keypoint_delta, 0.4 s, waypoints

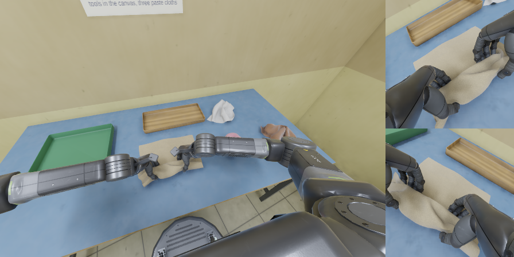R -45 574 290, -18 94 -30, -40 20 89, 42, tips 16 16 124, 21 73 125, 4 73 126, -13 70 122, -27 69 109. L -160 574 253, 31 94 -16, 14 -21 -97, 39, tips 16 -19 124, 21 -74 126, 4 -73 125, -12 -70 121, -28 -69 109. Base. Camera 600, 1 74 67, 100 -1 0

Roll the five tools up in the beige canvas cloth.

R494503523505481478519491446t500507499i499495500m500499500r500499500l500500500 L493503523507481478513491446t500491499i499506499m500501500r500502500l500500500 B500500500
